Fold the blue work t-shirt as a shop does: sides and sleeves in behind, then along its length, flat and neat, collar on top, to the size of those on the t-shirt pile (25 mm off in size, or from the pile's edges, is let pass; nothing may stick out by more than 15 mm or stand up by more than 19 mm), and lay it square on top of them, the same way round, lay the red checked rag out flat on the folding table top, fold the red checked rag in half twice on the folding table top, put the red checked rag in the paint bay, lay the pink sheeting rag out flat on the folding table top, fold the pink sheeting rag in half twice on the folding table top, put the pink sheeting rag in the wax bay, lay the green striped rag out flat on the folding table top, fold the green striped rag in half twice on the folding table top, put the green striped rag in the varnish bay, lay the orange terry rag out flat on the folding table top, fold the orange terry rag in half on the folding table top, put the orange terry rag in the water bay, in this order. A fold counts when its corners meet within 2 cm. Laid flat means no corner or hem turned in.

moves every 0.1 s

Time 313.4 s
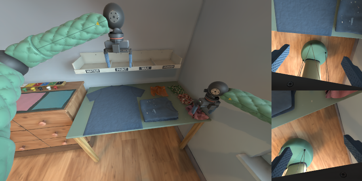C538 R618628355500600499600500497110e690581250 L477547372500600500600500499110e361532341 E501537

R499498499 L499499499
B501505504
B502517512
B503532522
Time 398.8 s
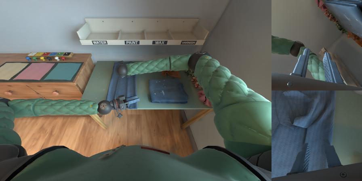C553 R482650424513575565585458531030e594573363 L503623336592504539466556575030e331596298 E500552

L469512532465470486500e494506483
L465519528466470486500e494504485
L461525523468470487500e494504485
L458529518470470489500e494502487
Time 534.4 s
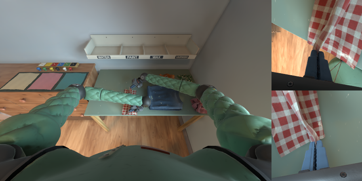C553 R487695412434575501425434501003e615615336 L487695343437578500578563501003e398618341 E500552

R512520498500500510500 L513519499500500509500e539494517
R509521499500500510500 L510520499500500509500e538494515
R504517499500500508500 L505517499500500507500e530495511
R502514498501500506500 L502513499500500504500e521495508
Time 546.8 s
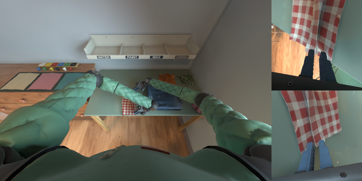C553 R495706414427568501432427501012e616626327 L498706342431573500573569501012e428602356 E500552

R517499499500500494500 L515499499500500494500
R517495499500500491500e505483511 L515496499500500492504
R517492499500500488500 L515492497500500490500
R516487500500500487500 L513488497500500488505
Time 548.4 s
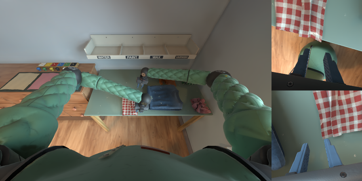C553 R510685407479598501402479501033e623592343 L506688338480598500598520500030e399593354 E500552

hold
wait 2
R499498499
R499498499500500500503
hold
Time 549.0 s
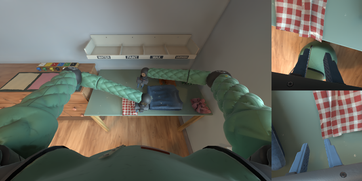C553 R511685407479598501402479501033e624592343 L506688338480598500598520500030e399593354 E500552

R494501499500500499495 L496502501500500499497
R486506499500500498500 L490506506500500497500
R476512499500500495487 L482511511500500496490
R467517499500500493500 L475514516500500494496e469498489
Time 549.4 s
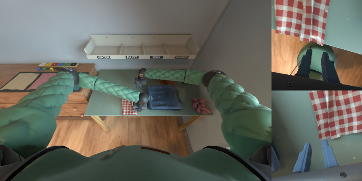C553 R505688407482598501402482501023e617594346 L501691341483599500599517500020e393594352 E500552

R464519499500500492496 L472516517500500493500e466499486
R467518498501500492500 L474516515501500492500e468500485
R473517497501500492495 L480515512501500492490e473502485
R480516497500500492500 L485514508500500493500
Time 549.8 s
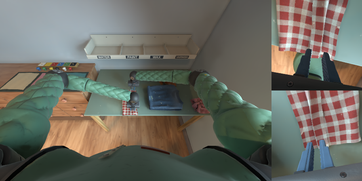C553 R492697407494600501400494501014e600598352 L492698348495600500600505500023e380593345 E500552

R487514498500500494500 L490514505500500494489
R493513499500500496500 L495513503501500496500
R496511499 L497512500500500498500
R497510499501500499500 L498511499
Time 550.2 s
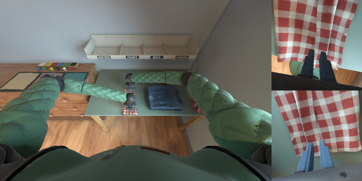C553 R487704407501600500400501501014e591601353 L488705350501600500600499500012e374596341 E500552

R498510500501500499503 L498510499
R497509500500500500503 L498509499
R498507499500500500496 L498507499
R500504498 L500505499
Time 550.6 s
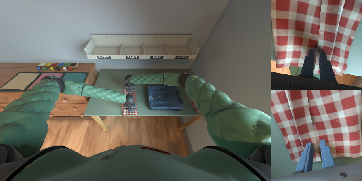C553 R486708407502600500400502501016e587603353 L487709350501600500600499500012e374598339 E500552

R500502498 L501502499
hold
hold
hold
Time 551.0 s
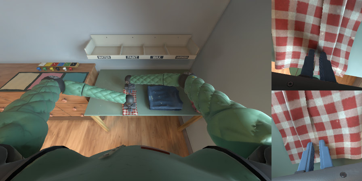C553 R485709407502600501400502501013e587604353 L487710350501600500600499500012e374599340 E500552

hold
R502499499500500501506 L502500499501500500506
R504499499500500501512 L504500499501500500513
R505499499 L505500499e508500505
R505499499500500500507e496500501 L506500499500500501506
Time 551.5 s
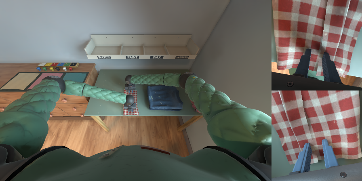C553 R486709407502600501400502501024e588604353 L488709350502600500600498500025e375599340 E500552

R505499499 L505500499
R505499499500500500507 L504500498500500500507
R505499499 L504500498
R505499499500500500506 L505500499500500500507
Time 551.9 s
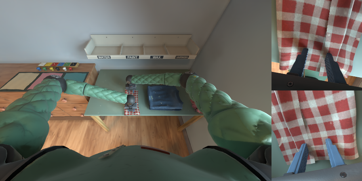C553 R488709407502600501400502501038e589602353 L490709350502600500600498500037e376599341 E500552

R505499499 L505500499
R504499499 L505500498
R503499499
hold
